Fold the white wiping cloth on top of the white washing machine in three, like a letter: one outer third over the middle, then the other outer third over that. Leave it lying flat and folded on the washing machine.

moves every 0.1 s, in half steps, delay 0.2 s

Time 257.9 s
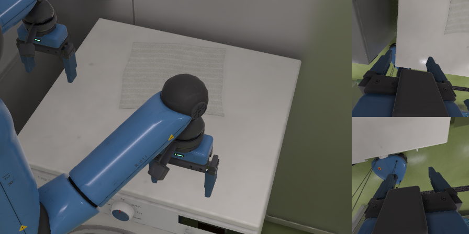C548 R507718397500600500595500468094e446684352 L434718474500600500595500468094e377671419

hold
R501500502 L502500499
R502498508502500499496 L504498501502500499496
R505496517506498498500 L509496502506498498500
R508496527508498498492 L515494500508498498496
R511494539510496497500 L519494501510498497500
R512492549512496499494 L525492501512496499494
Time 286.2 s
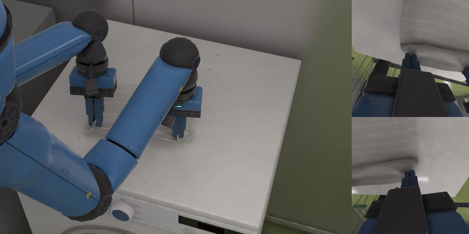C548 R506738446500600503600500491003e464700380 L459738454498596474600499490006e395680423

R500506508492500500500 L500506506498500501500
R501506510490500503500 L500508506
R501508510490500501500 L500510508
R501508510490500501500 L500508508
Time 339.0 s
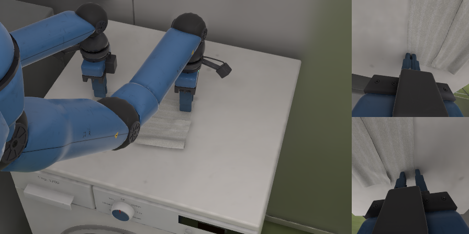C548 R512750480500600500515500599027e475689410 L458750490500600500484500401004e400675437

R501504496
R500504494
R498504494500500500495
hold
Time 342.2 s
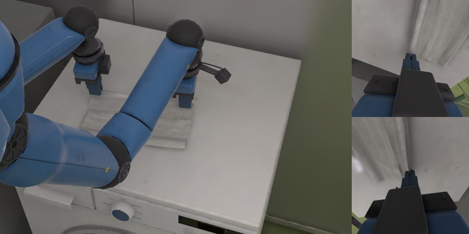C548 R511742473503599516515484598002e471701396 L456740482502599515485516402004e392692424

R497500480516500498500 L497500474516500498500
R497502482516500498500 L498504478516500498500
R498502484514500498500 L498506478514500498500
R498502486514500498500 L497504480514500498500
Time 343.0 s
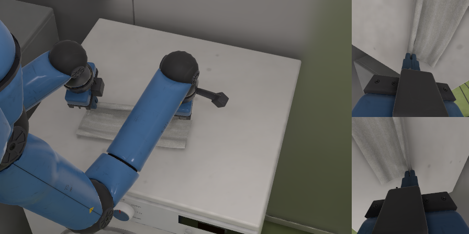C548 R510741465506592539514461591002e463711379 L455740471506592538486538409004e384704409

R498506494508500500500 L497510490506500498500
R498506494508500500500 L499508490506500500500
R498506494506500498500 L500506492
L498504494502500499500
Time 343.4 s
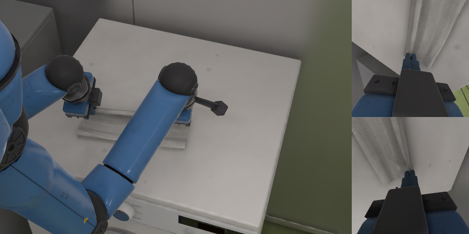C548 R509743463507589545514455588002e461713373 L454743468507589544486545412004e380707405

hold
hold
hold
hold
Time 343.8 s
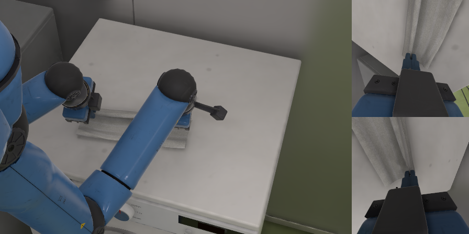C548 R509743462507588546514453587002e460713372 L454743467507589546486546412004e380707404

R499500498 L499500498502500499500
R500500494502500499500
R500500492 L498502494502500499500
R497500490504500499500 L500502492502500499500
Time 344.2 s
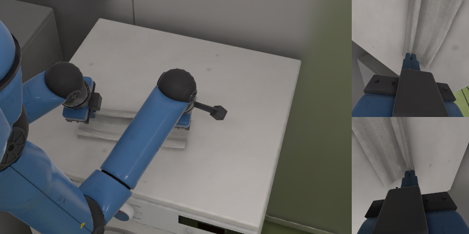C548 R509743462507588546514453587002e460713372 L454744467507588546486547413004e379707404

R497500490 L499502490504500499500
R499500488502500499500 L497502490
R499500490502500499500 L498502494502500501500
R498500494 L499500496
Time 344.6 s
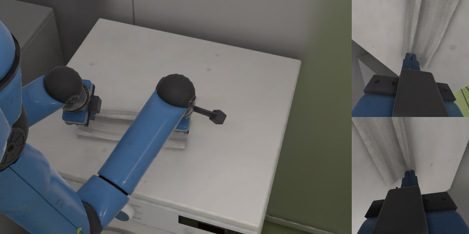C548 R509744461508587548513451586002e459714370 L454744466508587548486549414004e378708403

hold
hold
hold
R500500500 L500500500
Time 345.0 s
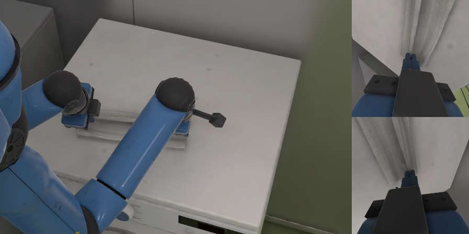C548 R509744459508587549513451586002e458714368 L453744464507587549486549414004e378708402

Re499490496 Le498490499
R500500500e496480495 Le495480497
Re496474493 Le495474497
Re496472493 Le495474497
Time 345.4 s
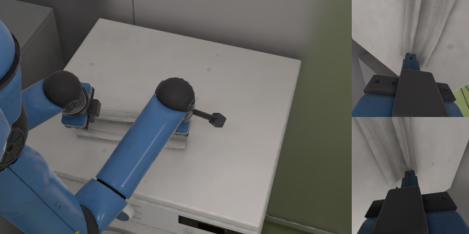C548 R509744459508587549513451586002e458712368 L453744465507587549486549414004e378706402

R500500500502500499500e496474495 L500500500e495474497
R499498498e496482495 Le498482499
R499498498e499492498
R500500500
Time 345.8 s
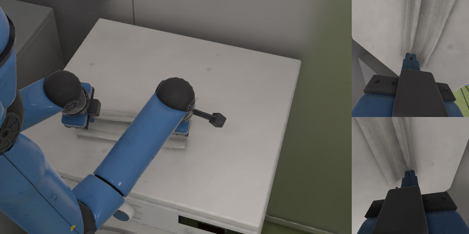C548 R509744459508587549513450586002e457707367 L453744465507587549486549414004e377702402

hold
hold
R500498500500500500512 L500498500502500499515
L500498500502500499510
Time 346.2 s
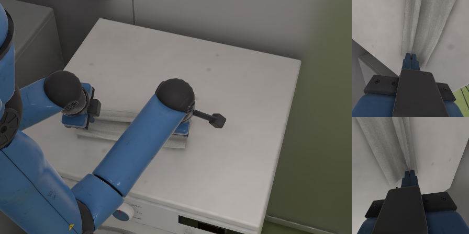C548 R509744459508587549513450586002e457707367 L453744465507587549486549414004e377701402

hold
hold
R500500500498500501505 L499500498498500501500
R499500498488500503500 L499500498486500502500
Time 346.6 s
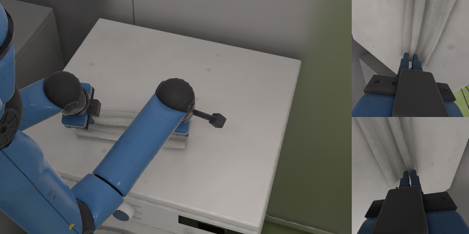C548 R509744459508587549513450586014e457707367 L453744465507587550486550415019e377701402

R499500496474500505505 L499502498472500504510
R499504496466500505500 L499504498466500505500
R501508496462500506506 L499506496464500506516
R498508494462500506500 L500506492464500506500
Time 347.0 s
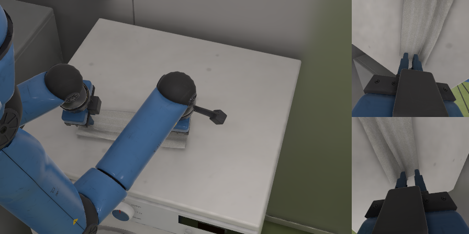C548 R509744459506591541514459590024e459705371 L453744464506591540486541410014e379699404

R497504490464500506508 L499504490464500506524
R496504485466500505500 L498502486464500506500
R497502480468500505507 L497502482466500505507
R495500476472500504500 L495504476472500504500
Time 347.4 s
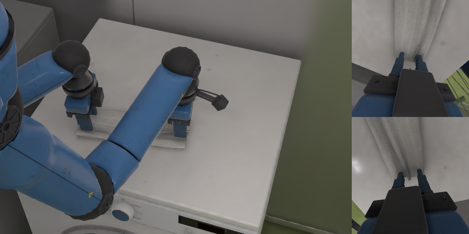C548 R508746457501599511515489598038e466700384 L453746462501599511484511402038e386693414

R495500474476500503500 L495502474476498503500
R495500474482500503500 L495500476484498502500
R496500478490500503500 L495500481492500502500
R497500480 L496500485
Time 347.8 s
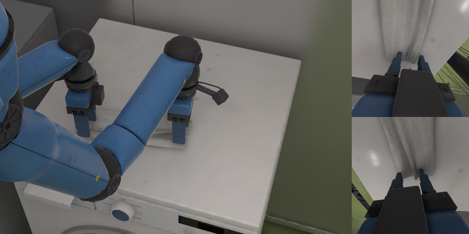C548 R508746452499600492515508598045e467698388 L453747458499600492485492402045e388691417

R499500482 L498498486498500501500
R499498482 L498496484
R497498482 L498496486
R497498482 L498498486
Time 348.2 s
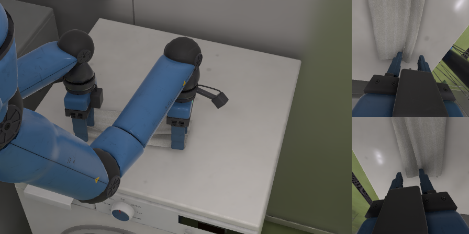C548 R507746447498599488515512598045e467699386 L452747454498599487485487402045e387692416

R497498482 L498498486
R497498482 L498498484
R497498482 L498500484
R497498482 L498500486
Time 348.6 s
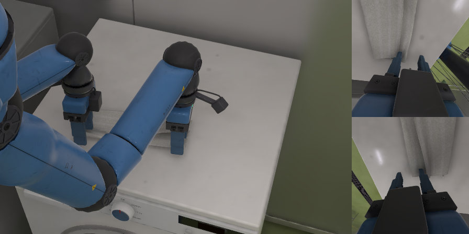C548 R506746444498599488515512598045e465701383 L451746451498599488485487402045e386693414

R497498482 L496498487
R498494484502500499500 L496494487504500499500
R496488487506500498500 L499490488508500498500
R497484488512500497500 L499484490512500499500
